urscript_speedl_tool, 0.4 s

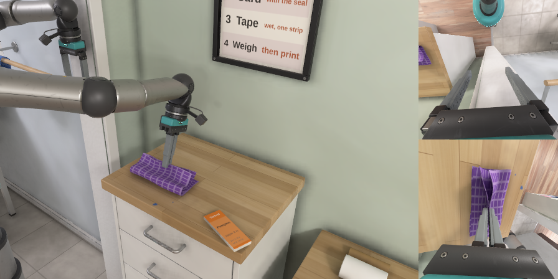R -110 550 859, -18 94 -28, -50 -33 -80, 3. L -424 396 1099, 0 100 0, -82 0 58, 80. Camera 1617, 1 48 88, 100 -3 0

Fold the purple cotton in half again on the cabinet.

speedl(in_tool([-0.002, -0.035, 0.018, -0.27, -0.01, 0.00]), a=5) # right
rq_move(254) # right
speedl(in_tool([0.000, 0.000, 0.000, 0.00, 0.00, 0.00]), a=5) # left
rq_move(0) # left
